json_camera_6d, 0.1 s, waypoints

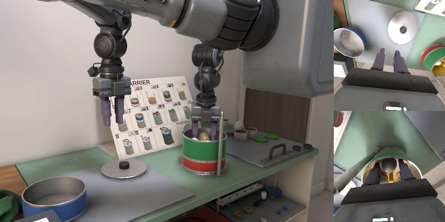R 128 95 1028, -1 94 33, 100 2 -2, 50. L -153 26 840, -1 97 23, 80 -13 58, 28. Base. Camera 414, 1 -97 -23
{"right": {"position": [0.128, 0.095, 1.028], "rotation": [0.025, -0.329, 0.944, 1.000, 0.021, -0.020], "gripper": 0.050}, "left": {"position": [-0.153, 0.026, 0.840], "rotation": [-0.597, -0.189, 0.780, 0.803, -0.129, 0.582], "gripper": 0.028}, "base": [0.000, 0.000, 0.000]}

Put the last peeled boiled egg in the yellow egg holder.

{"right": {"position": [0.128, 0.083, 1.025], "rotation": [0.024, -0.329, 0.944, 1.000, 0.015, -0.020], "gripper": 0.050}, "left": {"position": [-0.153, 0.027, 0.840], "rotation": [-0.596, -0.189, 0.780, 0.803, -0.129, 0.582], "gripper": 0.028}, "base": [0.000, 0.000, 0.000]}
